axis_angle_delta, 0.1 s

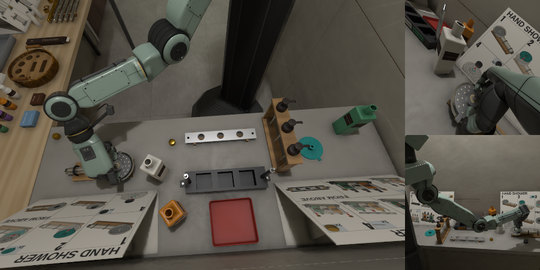R 739 -74 842, 0 0 -100, 59 81 0, 28, tips 22 24 128, 22 89 130, 8 52 90, -13 48 80. Base. Camera 676 273 1468, -31 -24 -92, -57 82 -3

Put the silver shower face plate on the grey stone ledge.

position: 0.0 0.0 0.0; rotation: -0.43 -0.78 -0.46 0.1; gripper: 2.3; thumb: 0.0 0.5 0.0; index: 0.0 -0.4 0.0; middle: 0.0 0.0 0.0; ring: 0.0 0.0 0.0
base: 0.0 0.0 0.0
